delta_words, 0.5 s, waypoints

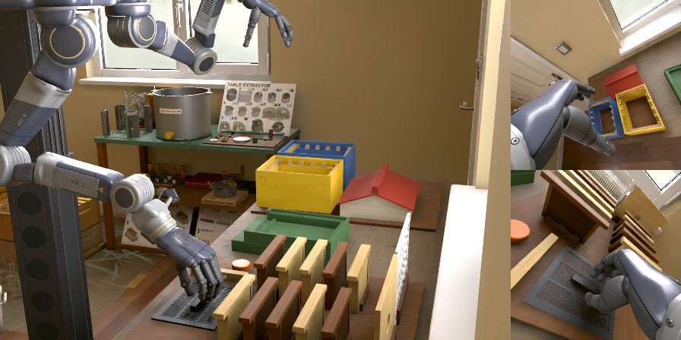R -123 566 1074, 7 100 -2, 93 -7 -35, 30, tips 15 25 125, 21 70 126, 4 69 126, -13 69 121, -28 72 109. L 30 133 1714, 0 100 0, -100 0 9, 96, tips 15 12 123, 21 -106 124, 4 -106 125, -13 -107 122, -28 -104 102. Base. Camera 605, -1 28 96, 100 2 0

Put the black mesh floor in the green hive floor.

R right 1 down 8 away 2 close 10t500504500i500496500m500498500r500495500l500495500 L right 0 B500500500
